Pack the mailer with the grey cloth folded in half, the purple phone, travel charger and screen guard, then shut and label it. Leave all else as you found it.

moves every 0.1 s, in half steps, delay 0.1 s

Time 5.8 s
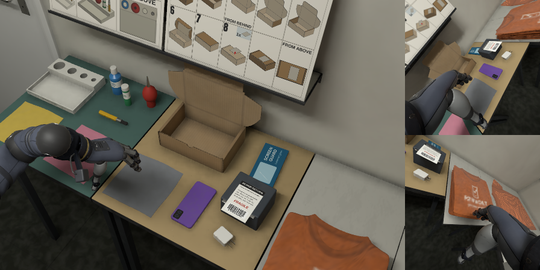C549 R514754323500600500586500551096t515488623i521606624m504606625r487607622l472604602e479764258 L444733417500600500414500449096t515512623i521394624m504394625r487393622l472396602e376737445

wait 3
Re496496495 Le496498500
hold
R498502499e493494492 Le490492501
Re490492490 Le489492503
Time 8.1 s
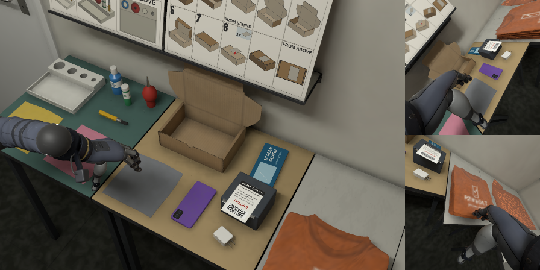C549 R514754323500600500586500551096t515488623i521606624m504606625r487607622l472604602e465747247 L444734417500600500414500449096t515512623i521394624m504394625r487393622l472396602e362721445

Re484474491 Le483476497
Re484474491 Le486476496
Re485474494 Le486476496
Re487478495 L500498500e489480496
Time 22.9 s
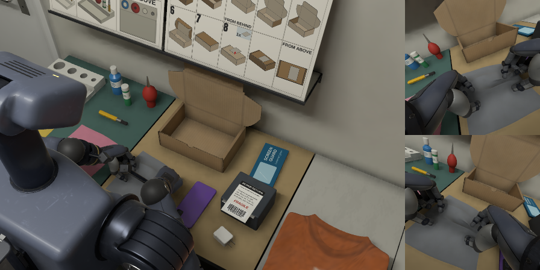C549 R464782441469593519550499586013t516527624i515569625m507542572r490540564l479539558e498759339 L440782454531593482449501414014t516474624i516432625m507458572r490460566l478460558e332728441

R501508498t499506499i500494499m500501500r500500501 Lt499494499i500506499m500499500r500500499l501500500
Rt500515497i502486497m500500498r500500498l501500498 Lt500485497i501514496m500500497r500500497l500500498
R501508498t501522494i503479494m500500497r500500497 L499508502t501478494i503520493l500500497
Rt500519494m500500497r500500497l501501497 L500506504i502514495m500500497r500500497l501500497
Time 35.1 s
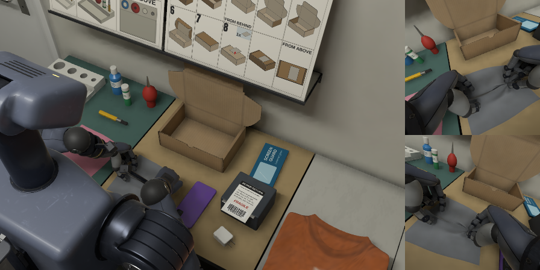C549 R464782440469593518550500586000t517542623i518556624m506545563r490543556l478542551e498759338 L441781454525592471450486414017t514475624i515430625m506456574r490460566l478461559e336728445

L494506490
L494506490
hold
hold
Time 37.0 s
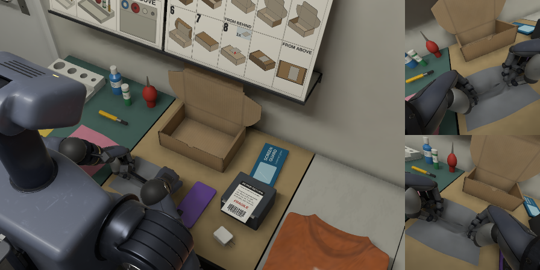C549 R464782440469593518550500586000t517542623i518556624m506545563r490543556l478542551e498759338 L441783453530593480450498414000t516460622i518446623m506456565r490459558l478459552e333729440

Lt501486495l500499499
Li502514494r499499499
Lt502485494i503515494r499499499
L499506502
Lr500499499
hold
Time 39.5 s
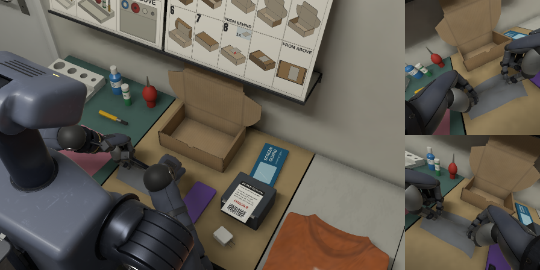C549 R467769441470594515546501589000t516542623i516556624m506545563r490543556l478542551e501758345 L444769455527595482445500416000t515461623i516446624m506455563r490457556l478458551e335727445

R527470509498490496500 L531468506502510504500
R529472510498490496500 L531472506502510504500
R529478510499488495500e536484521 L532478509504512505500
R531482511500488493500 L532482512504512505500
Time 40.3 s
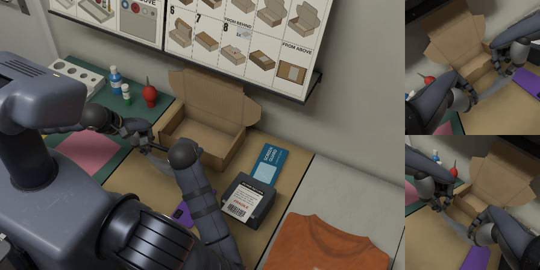C549 R481759446477597507529500596000t516542623i516556624m506545563r490543556l478542551e515752355 L458759460517597484431500428000t516461623i517446625m506455563r490457556l478458551e352729455

R543490522498486492500 L545490522506514506500e551492527
R544492523498488492500 L545494522506514506500e550494522
R537496519500490493500 L538496518504510505500
R527498513500492496500 L528496512503506502500
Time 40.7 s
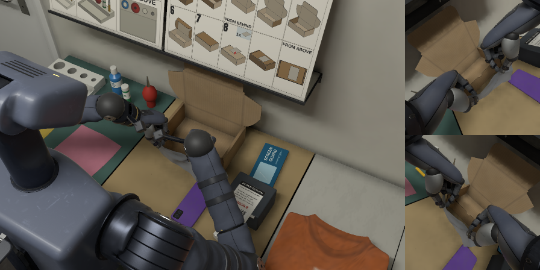C549 R491757451483598503519501598000t516542623i516556624m506545563r490543556l478542551e522747359 L468757464510599487424499435000t516461623i517446625m506455563r490457556l478458551e364727461

R513498505 L513498505502504501500
hold
R500500500
L500500500
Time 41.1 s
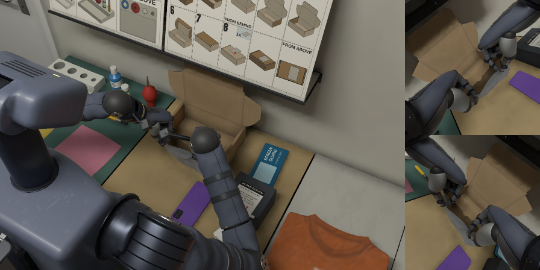C549 R493757452484599502516500599000t516542623i516556624m506545563r490543556l478542551e524745360 L470757466509599488422499437000t515461623i517446625m506455563r490457556l478458551e368727462

R500500500
hold
hold
hold
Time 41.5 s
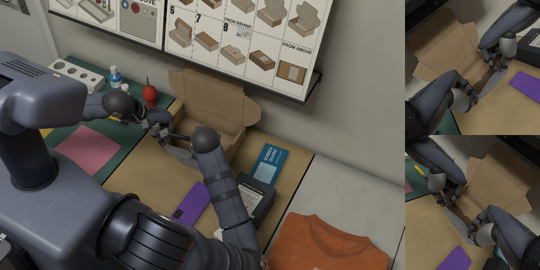C549 R493757452484599502516500599000t516542623i516556624m506545563r490543556l478542551e524745360 L470757466509599488422499437000t515461623i517446625m506455563r490457556l478458551e368727462

hold
hold
hold
hold
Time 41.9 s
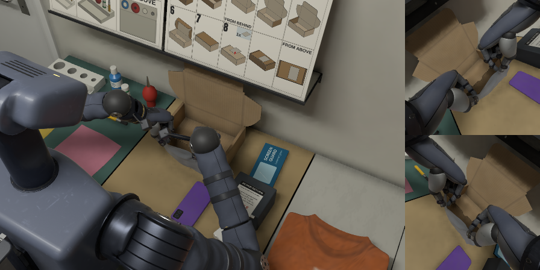C549 R493757452484599502516500599000t516542623i516556624m506545563r490543556l478542551e524745360 L470757466509599488422499437000t515461623i517446625m506455563r490457556l478458551e368727462

hold
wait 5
R502488504 L502488504
R506474510 L506474510
R510464519498498499500 L509464517501500498500
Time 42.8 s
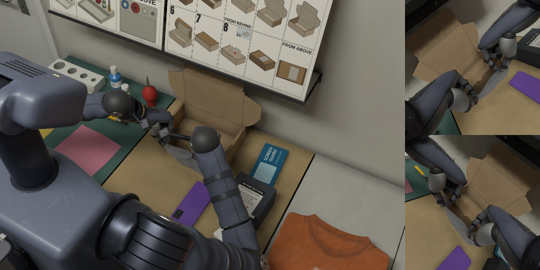C549 R493756453484599502517500599000t516542623i516556624m506545563r490543556l478542551e524745360 L471756466509599488422499437000t515460623i517446625m506455563r490457556l478458551e368727463

R512460523 L512460523
R515464527 L515466527
R516474528501500498500 L516476528
R519486532 L517488531
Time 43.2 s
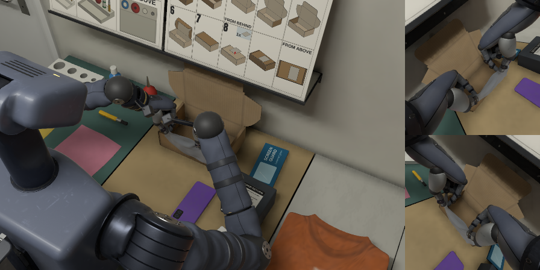C549 R496748457484599501516501599000t516542623i516556624m506545563r490543556l478542551e525741368 L473748471510599488422500437000t515460623i517446625m506455563r490457556l478458551e371723466

R519496534 L519496532
R519502534 L519502532
R518506529 L517504531
R511512518 L511510520
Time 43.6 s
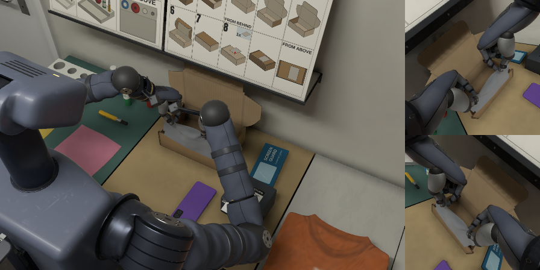C549 R500747465485599502516501599000t516542623i516556624m506545563r490543556l478542551e526738373 L477747478510599488422500437000t515460623i517446625m506455563r490457556l478458551e376722467

R505518507 L506518510
R501528503 L501528503
R501538503 L500536500
R501542503 L502540501
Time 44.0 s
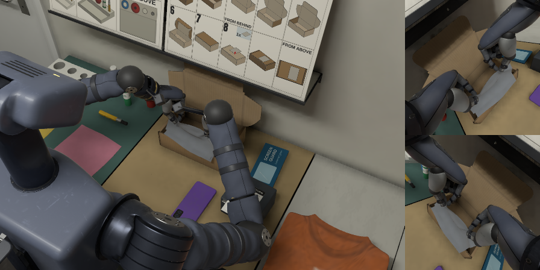C549 R502751468485599502516501599000t516542623i516556624m506545563r490543556l478542551e525739373 L479751481510599488422500437000t515460623i517446625m506455563r490457556l478458551e377723467

R502540501 L501542503
R503538502 L502538504
R502532504 L502532504
R501526505 L503526506
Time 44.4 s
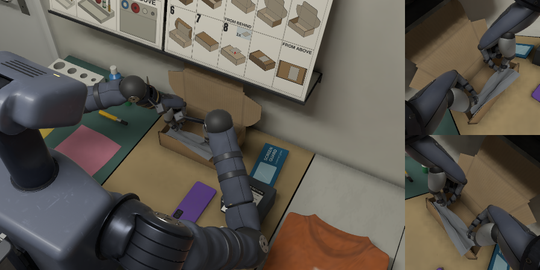C549 R502760468485599502516501599000t516542623i516556624m506545563r490543556l478542551e524741370 L479760482510599488422500437000t515460623i517446625m506455563r490457556l478458551e376726464

R505522507 L505522507503500499500e503500499
R507518511 L506520510
R507518511501498498500 L508518514
R508516514 L510516515500502500500
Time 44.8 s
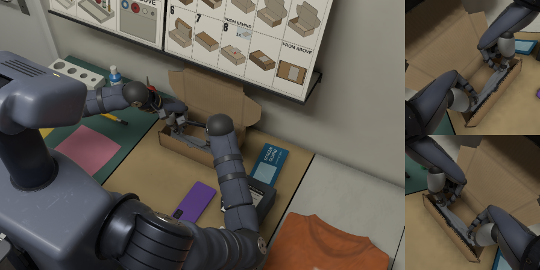C549 R503765470485599502516501599000t516542623i516556624m506545563r490543556l478542551e523742370 L480765483510599489422501437000t515460623i517446625m506455563r490457556l478458551e377727464

R509514517 L510514515
R509514517 L509514517502500501500
R510514515 L510514515
R508514514501498498500 L508514514
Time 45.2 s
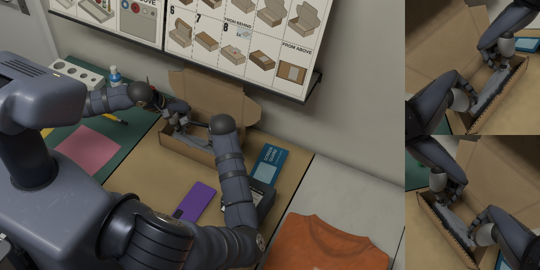C549 R505769473486599502515500599000t516542623i516556624m506545563r490543556l478542551e522742372 L482769487509599489422501438000t515460623i517446625m506455563r490457556l478458551e379727463

R508514514 L508514514502502501500
R506514513 L508514514
R506514513501500498500 L507514511501500498500
R507514511504500498500 L506514510504500498500
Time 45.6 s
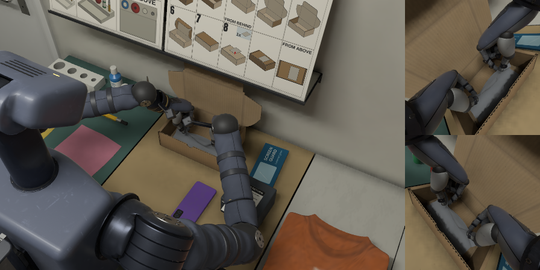C549 R507772477486599502514500599000t516542623i516556624m506545563r490543556l478542551e521741374 L484772490509599490421501439000t515460623i517446625m506455563r490457556l478458551e382728463

R507514511 L505514512504502498500
R506514510503498499500 L505514512
R507512511504498498500 L506514513504500498500
R507514511 L506514513504500498500
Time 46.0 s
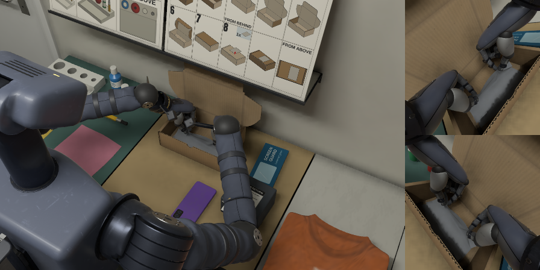C549 R509775479487599504513498599000t516542623i516556624m506545563r490543556l478542551e521741375 L486775493510599491420503439000t515460623i517446625m506455563r490457556l478458551e383728463

R506512510503500499500 L507512508
R505508507503500499500 L505508507501500498500
R504506505 L503504506
L501502503503500499500
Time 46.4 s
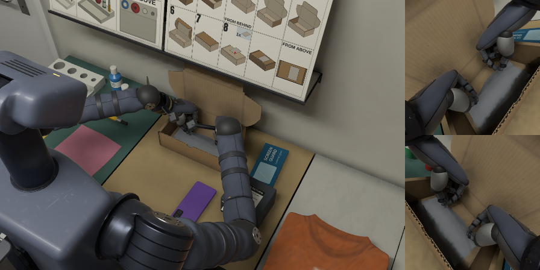C549 R510778482489599506513496599000t516542623i516556624m506545563r490543556l478542551e520741376 L487778495512599493420505440000t515460623i517446625m506455563r490457556l478458551e385729462

hold
R500500500
hold
hold
hold
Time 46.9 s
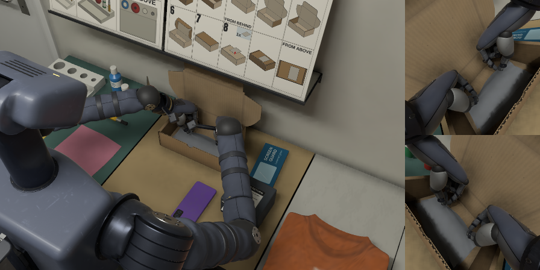C549 R511778482489599506513496599000t516542623i516556624m506545563r490543556l478542551e520741376 L487778496512599494420506440000t515460623i517446625m506455563r490457556l478458551e385729462

hold
hold
hold
hold
hold
hold
hold
hold
hold
L500500500
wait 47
R501500503507500500500 L502500501501500498500
R503500506513500498500 L502500501502502497500
R506500506513502498500 L502500501503502495500
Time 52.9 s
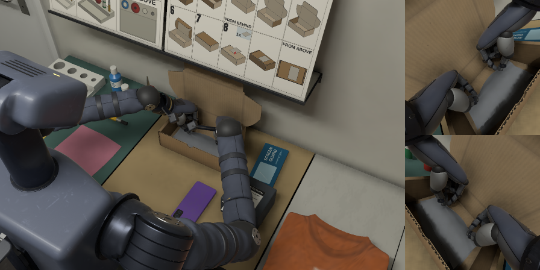C549 R511779483489599509513492599000t516542623i516556624m506545563r490543556l478542551e520741375 L488778496513599495420507440000t515460623i517446625m506455563r490457556l478458551e385729462

R506500506514502499500 L503500502503500495500
R505502507515502497500 L503502502502500497500
R506502506514504496500 L502502501502500497500
R506500506514502499500 L502502501503500495500
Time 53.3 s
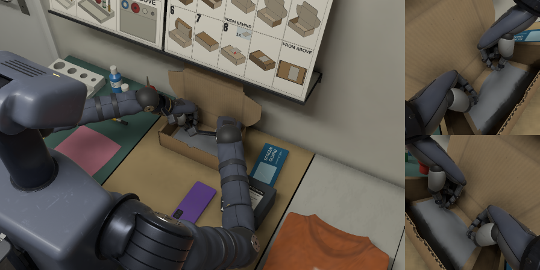C549 R512779485491598520514481597000t516542623i516556624m506545563r490543556l478542551e519743372 L488778496516599497420511441000t515460623i517446625m506455563r490457556l478458551e384730461

R504500505513502498500 L501500503503500495500
R502500504508502498500
L500500500
hold
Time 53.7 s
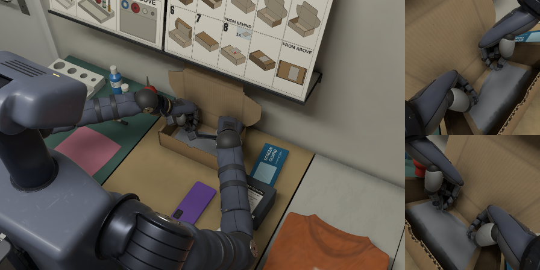C549 R513778486492596528515474595000t516542623i516556624m506545563r490543556l478542551e518745370 L489779497518598498421514441000t515460623i517446625m506455563r490457556l478458551e383731461

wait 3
R500500500
hold
hold
L501500498t501494498
Rt500505498i501494498m500500501r500500501 Lt500495498i500505498m500500501r500500501l500500501
R501498498499500502500t499501500i500497500m500500502r500499502l501499503 L499500497t500498499i500502499m500502503r500501502l501501503
Rt499493501i499503501m500499507r500498506l501497505 L499498497t500505501i499495501m500500506r500502505l501503507
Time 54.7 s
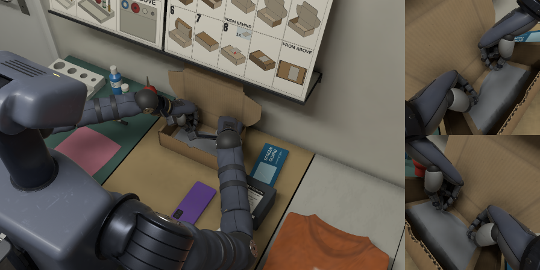C549 R513779486492596528515474595000t516542623i516556624m507545563r490543556l478542551e518745370 L489779497518598498421514441000t515460623i516446625m506455563r490457556l478458551e383731461

R499498497t499491501i499506501m500497508r500497506l501498507 Lt500507501i499493501m500501507r500502508l500502504
R499496497t499489501i499508500m500499508r500499507 L499498497t500510501i499491501
R499496497l500500503 L499498497m500500502r500500504l500500502
R499494497t500494500i500506500r500500502l500500502 L499496497t500506500i499495500m500500502r500500502
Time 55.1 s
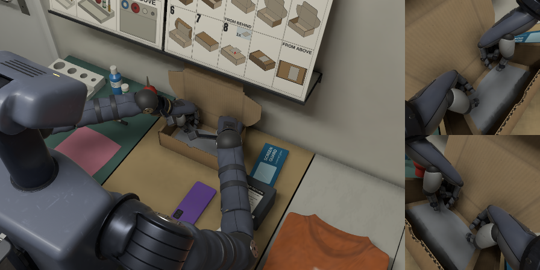C549 R513778486492596527515474595003t515533624i515561625m507542572r490540563l479539558e518745370 L489778496518598498421514441004t515467624i516439625m506457570r490460564l478461556e383731461

R498494496m500501501r500500501 L498492499t500503500m500500502
R498492496t500496500i499504500 L498490499t500504500i500496500m500500502r500500501l501500502
R499488497i499502500 L499486497m500500502
R498480496 L499480497
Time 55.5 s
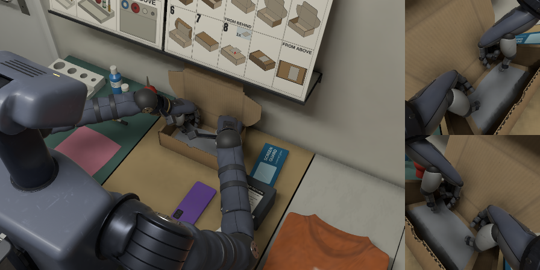C549 R512777485492596527515474595013t515527624i515567625m507544574r490540566l479539560e518745369 L488777496518598498421514441013t515473624i515434625m507457573r490460566l478461559e383731461

R496472495i500501500 L499472497
R497464494 L496462495
R496456491 L494456494
R495454485497500501500 L494454494500496500500
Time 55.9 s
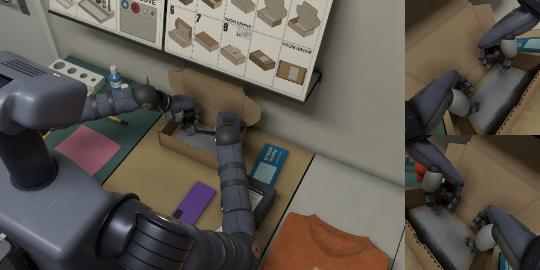C549 R512771484492596527515474595015t515525624i515568625m507544574r490540566l479539560e520745369 L488771495518598498421514441016t515475624i515432625m507457574r490460566l479461560e381729462

R494454483490500501500 L491454492498492503500
R494454478487500502500 L484452488497488505500
R494452471485500503500 L477452484495486504500e489482512
R494456466485498503500 L473456482494486506500
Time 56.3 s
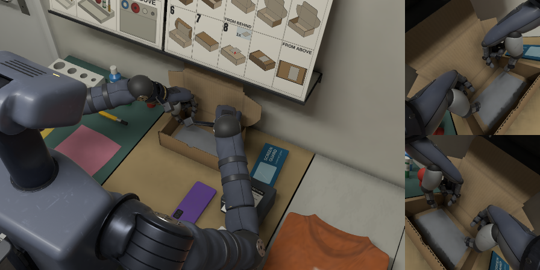C549 R511761480491597522516480597015t515525624i515568625m507544574r490540566l479539560e522743370 L486760493517599498424512436016t515475624i515432625m507457574r490460566l479461560e380727464

R496462470487498502500 L476464486497490505500
R498476480490500501500 L484478491498494503500
R500490493 L493492496
R500498500 L498498499
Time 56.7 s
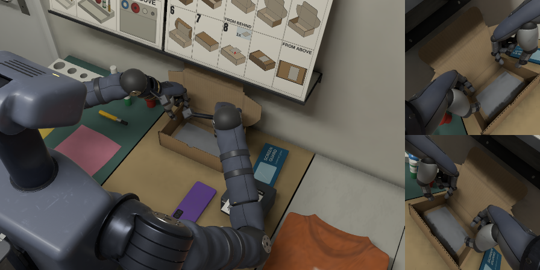C549 R510753473490599513516489598015t515525624i515568625m507544574r490540566l479539560e525740371 L480753490514599497429508430016t515475624i515432625m507457574r490460566l479461560e378724466

R500500500
hold
R499500495500498500500t500498500i500502500 L496498500
R497500489498492499500 L487496499
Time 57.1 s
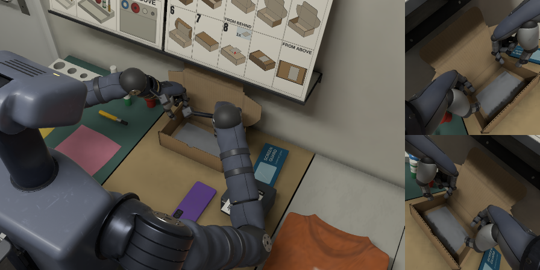C549 R510752473490599512515490598015t515525624i515568625m507544574r490540566l479539560e526739371 L480752490514599497429507430016t515475624i515432625m507457574r490460566l479461560e377724466

R495500481497484498500t500495500i500505500e520492489 L476492502500504500500
R491500472497476498500 L465490505500506500500
R490500464496470495500t501494500i500506500 L459486504500506500500
R489500463496470495500 L457486503499506502500
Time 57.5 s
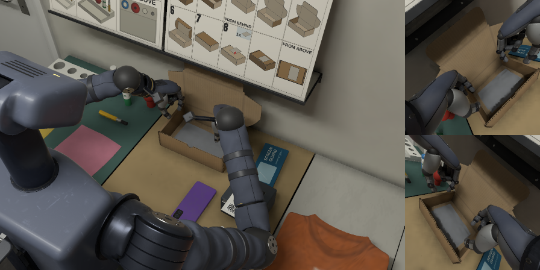C549 R509752469490599509504491600022t514521624i515573625m507544574r490540566l479539560e529738368 L475751490514599496428508431016t515475624i515432625m507457574r490460566l479461560e372723466

R487500462495470497500t500494500i500506500 L459488504499506502500
R485504461495470497500 L461488508500506500500
R485504461495470497500t500494500i500506500 L461490508498506499500
R485504461495470497500t500495500 L462492506497506501500
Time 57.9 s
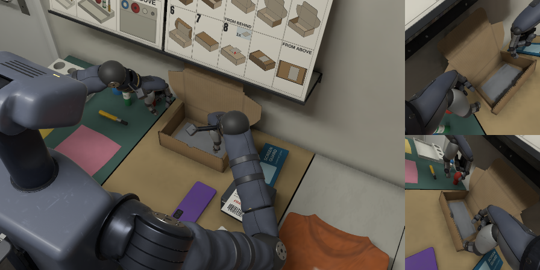C549 R506753460492600504480495598031t515515624i515579625m507544574r490540566l479539560e533736364 L466748491513599496424507435016t515475624i515432625m507457574r490460566l479461560e363720466

R485502461496470495500t500494500i500505500 L465492505500506500500
R482504459496470495500t500495500i500505500 L466492506500506500500
R482506459498470496500t500494500i500505500 L465494508500506500500
R481508461501470498500t500494500i500506500 L467494509500508500500
